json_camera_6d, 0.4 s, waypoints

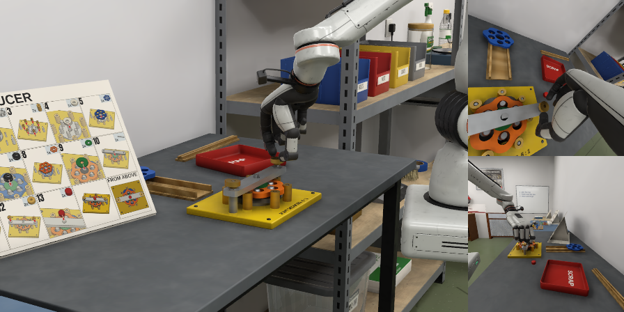R 99 7 1729, 0 97 24, -35 -22 91, 21, tips 23 37 155, 24 96 157, 9 62 106, -14 57 94, -30 56 85. Base. Camera 501, 0 -97 -24
{"arm": {"position": [0.099, 0.007, 1.729], "rotation": [-0.938, 0.085, -0.337, -0.348, -0.220, 0.911], "gripper": 0.021, "thumb": [0.023, 0.037, 0.155], "index": [0.024, 0.096, 0.157], "middle": [0.009, 0.062, 0.106], "ring": [-0.014, 0.057, 0.094], "little": [-0.030, 0.056, 0.085]}, "base": [0.000, 0.000, 0.000]}

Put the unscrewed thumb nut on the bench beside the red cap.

{"arm": {"position": [0.100, 0.020, 1.732], "rotation": [-0.937, 0.083, -0.338, -0.348, -0.222, 0.911], "gripper": 0.020, "thumb": [0.023, 0.037, 0.155], "index": [0.023, 0.097, 0.157], "middle": [0.009, 0.062, 0.106], "ring": [-0.015, 0.057, 0.094], "little": [-0.030, 0.056, 0.085]}, "base": [0.000, 0.000, 0.000]}
